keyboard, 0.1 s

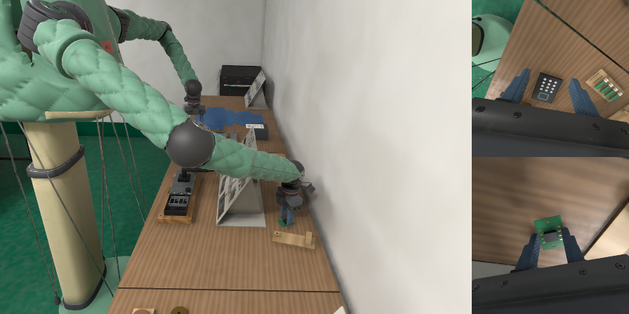R 221 727 997, -1 100 0, 39 0 -92, 36. L -204 565 1578, 0 100 0, 94 0 34, 64. Base. Camera 745, 1 42 91, 100 -3 0

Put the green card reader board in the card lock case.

R> f1
